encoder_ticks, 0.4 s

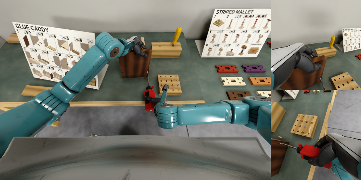R joints 44 33 -95 124 6 -91 -153, 355 -82 860, 62 54 -56, 4 -74 -67, 36, tips 14 20 124, 20 70 126, 4 71 125. L joints 41 11 -44 94 27 -60 66, 536 -47 990, 0 -67 -74, -100 -3 2, 11, tips 16 -35 124, 21 -61 125, 1 -61 125. Torso joints 372. Base. Head 0 62. Camera 109 0 1410, 47 0 -88, 0 -100 0
2551,2425,971,3455,2112,1012,307,36,14,20,124,20,70,126,4,71,125,2514,2178,1547,3122,2360,1368,2801,11,16,-35,124,21,-61,125,1,-61,125,372,0,0,2048,2047,2752

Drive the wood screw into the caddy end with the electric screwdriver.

2556,2425,978,3448,2117,1020,304,21,20,52,115,20,49,119,4,59,121,2512,2174,1544,3106,2359,1370,2800,0,21,-77,98,19,-33,111,4,-44,117,372,0,0,2048,2047,2752
